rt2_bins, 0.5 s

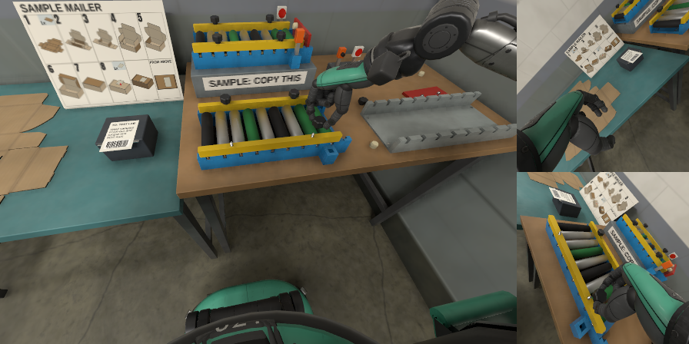R 463 -218 972, 0 0 -100, 82 57 0, 13, tips 15 28 124, 16 66 125, 7 45 62, -10 42 56, -22 41 51. L 274 559 1063, 1 0 -100, -98 19 -1, 46, tips 15 -16 124, 24 -78 126, 7 -77 125, -10 -40 66, -22 -39 59. Base. Head -10 45. Camera 152 -14 1243, 57 -12 -82, -17 -98 3

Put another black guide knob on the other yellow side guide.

0 126 131 119 128 128 128 255 128 128 128 128 128 128 128 128 128 128 128 128 128 128 128 128 128 128 128 128 128 133 128 128 128 128 128 128 128 128 128 128 128 128 128 128 128 128 128 128 128 128
